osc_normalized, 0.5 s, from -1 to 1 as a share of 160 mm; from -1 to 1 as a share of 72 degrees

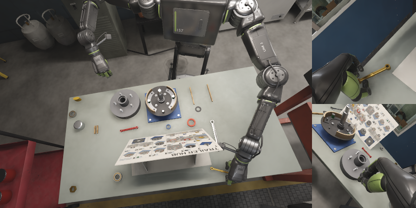R 355 -402 1012, 1 0 -100, 76 65 1, 0, tips 15 50 121, 23 47 124, 5 47 123, -10 42 57, -22 41 52. L 690 326 862, 4 -9 -100, -100 -9 -3, 13, tips 17 -27 107, 17 -67 107, 7 -43 74, -10 -40 66, -22 -40 59. Base. Camera 763 86 1761, -35 -21 -91, -28 95 -11

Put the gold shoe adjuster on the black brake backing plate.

[0.000, 0.000, 0.000, 0.000, 0.000, 0.000, 1.00, 0.000, 0.000, 0.000, 0.000, 0.000, 0.000, 0.000, 0.000, 0.000, 0.000, 0.000, 0.000, 0.000, 0.000, 0.000, 0.000, -0.004, -0.086, -0.006, 0.001, -0.047, 0.74, 0.000, 0.000, 0.000, 0.000, 0.000, 0.000, 0.000, 0.000, 0.000, 0.000, 0.000, 0.000, 0.000, 0.000, 0.000, 0.000, 0.000, 0.000]
